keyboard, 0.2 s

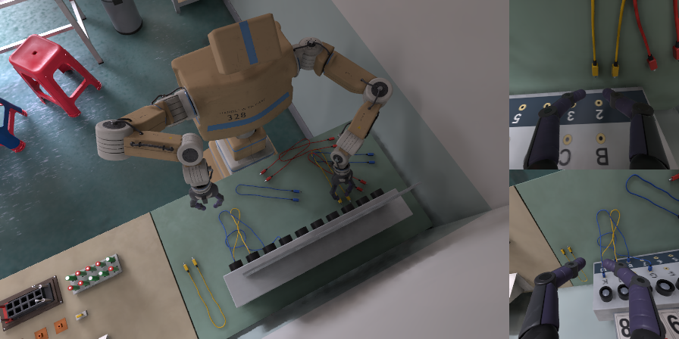R -150 1061 253, 4 98 -20, 98 0 20, 25, tips 0 -21 146, 0 21 146. L 383 1275 351, 19 87 -46, 92 0 39, 25, tips 0 21 146, 0 -20 147. Base. Camera 2144, 1 94 35, 100 -1 0

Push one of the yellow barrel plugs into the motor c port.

L> d1 f6 s1
